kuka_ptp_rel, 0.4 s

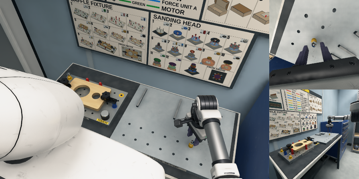R joints 92 88 -87 115 -90 93 -111, 609 -248 86, 0 0 -100, 70 71 0, 36. Torso joints 556. Base. Camera 97 -208 887, 62 27 -74, 39 -92 0

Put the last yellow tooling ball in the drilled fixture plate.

PTP_REL {A1 0.11, A2 -1.38, A3 -2.37, A4 -0.16, A5 -2.27, A6 -1.55, A7 -0.26}
